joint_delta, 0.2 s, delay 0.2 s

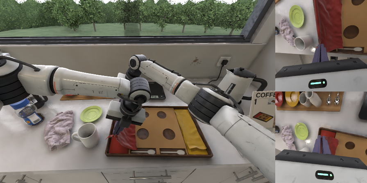R joints 77 -2 -65 44 75 -80 44, 610 62 106, 8 36 -93, -4 -93 -36, 6. L joints 97 9 -104 97 -90 98 -96, 416 75 108, 8 37 -92, -3 -93 -38, 2. Torso joints 409. Base. Head -3 39. Camera 156 -4 539, 78 -4 -63, -5 -100 0

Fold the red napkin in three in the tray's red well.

R509459502452495513490499 L506538495531495498493498 B500500500
